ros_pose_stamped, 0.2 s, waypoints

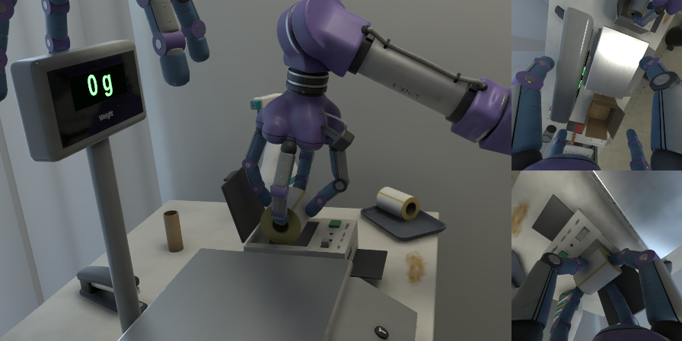R 638 -336 901, 20 -3 -98, 98 -8 21, 52, tips 0 -35 178, 46 0 179, 0 37 179, -44 0 178. L 740 -39 1168, 0 0 -100, -52 -85 0, 195, tips 0 110 179, 110 0 179, 0 -110 179, -110 0 179. Camera 461 436 1224, 27 -91 -32, -96 -25 -9
right_pose: {position: {x: 0.6378, y: -0.3356, z: 0.9015}, orientation: {x: 0.731, y: 0.675, z: 0.064, w: 0.082}}
right_gripper: {position: 0.0516}
right_thumb: {thumb_x: 0.0000, thumb_y: -0.0346, thumb_z: 0.1780}
right_index: {index_x: 0.0464, index_y: -0.0003, index_z: 0.1787}
right_middle: {middle_x: -0.0001, middle_y: 0.0366, middle_z: 0.1787}
right_ring: {ring_x: -0.0444, ring_y: -0.0004, ring_z: 0.1783}
left_pose: {position: {x: 0.7401, y: -0.0392, z: 1.1685}, orientation: {x: -0.963, y: 0.271, z: 0.000, w: 0.000}}
left_gripper: {position: 0.1954}
left_thumb: {thumb_x: 0.0000, thumb_y: 0.1098, thumb_z: 0.1788}
left_index: {index_x: 0.1099, index_y: 0.0000, index_z: 0.1788}
left_middle: {middle_x: 0.0000, middle_y: -0.1099, middle_z: 0.1788}
left_ring: {ring_x: -0.1099, ring_y: 0.0000, ring_z: 0.1788}

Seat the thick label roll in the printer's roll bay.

right_pose: {position: {x: 0.6389, y: -0.3351, z: 0.8869}, orientation: {x: 0.730, y: 0.675, z: 0.063, w: 0.086}}
right_gripper: {position: 0.0372}
right_thumb: {thumb_x: 0.0000, thumb_y: -0.0285, thumb_z: 0.1750}
right_index: {index_x: 0.0353, index_y: 0.0014, index_z: 0.1756}
right_middle: {middle_x: -0.0002, middle_y: 0.0244, middle_z: 0.1741}
right_ring: {ring_x: -0.0336, ring_y: 0.0014, ring_z: 0.1745}
left_pose: {position: {x: 0.7399, y: -0.0394, z: 1.1687}, orientation: {x: -0.963, y: 0.271, z: 0.000, w: 0.000}}
